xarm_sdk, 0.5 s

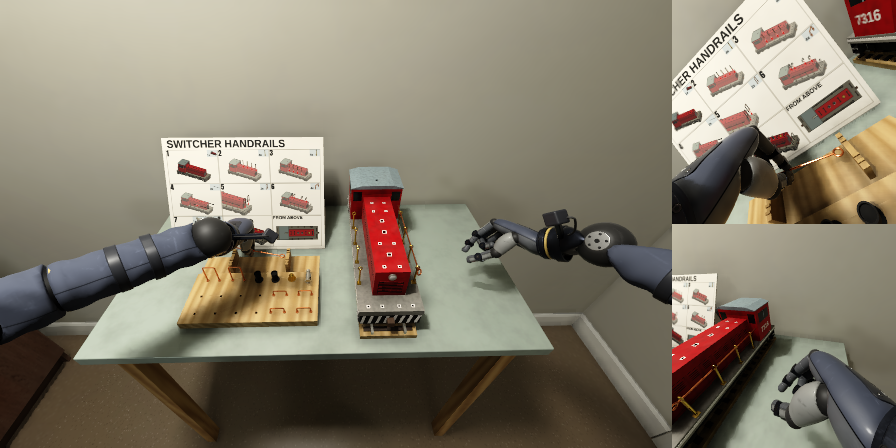R 565 -311 914, 4 64 -77, 100 0 6, 4, tips 15 32 125, 16 60 125, 6 43 74, -10 40 66, -21 39 59. L 646 206 849, 17 1 -99, -98 -3 -17, 0, tips 15 -40 124, 17 -51 125, 6 -44 67, -10 -41 60, -21 -41 54. Base. Camera 135 -2 1375, 76 -2 -65, -2 -100 0
right.set_servo_cartesian([564.8, -311.3, 913.7, 175.8, -39.7, 92.9])
right.set_gripper_position(39)
right.move_thumb(15.4, 32.5, 124.8)
right.move_index(15.8, 60.4, 125.4)
right.move_middle(6.5, 43.3, 74.2)
right.move_ring(-9.6, 39.8, 66.4)
right.move_little(-21.0, 39.4, 59.4)
left.set_servo_cartesian([645.8, 206.1, 849.5, -170.2, 0.3, -88.1])
left.set_gripper_position(0)
left.move_thumb(14.8, -40.5, 123.8)
left.move_index(16.6, -51.3, 125.4)
left.move_middle(6.4, -44.4, 67.0)
left.move_ring(-9.8, -41.2, 59.5)
left.move_little(-21.3, -40.6, 54.0)
base.move(0.0, 0.0, 0.0)

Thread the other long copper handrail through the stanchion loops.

right.set_servo_cartesian([564.9, -311.6, 913.6, 175.7, -39.7, 92.9])
right.move_thumb(15.5, 32.2, 124.1)
right.move_index(15.3, 60.0, 125.3)
right.move_middle(6.4, 43.5, 73.7)
right.move_ring(-9.6, 39.7, 66.5)
right.move_little(-20.8, 39.4, 59.5)
left.set_servo_cartesian([645.5, 205.2, 852.4, -170.2, 0.3, -88.1])
left.move_thumb(16.2, -46.4, 122.3)
left.move_index(17.6, -45.0, 123.0)
left.move_middle(6.4, -44.4, 66.5)
left.move_ring(-9.8, -41.7, 58.9)
left.move_little(-21.2, -40.3, 54.3)
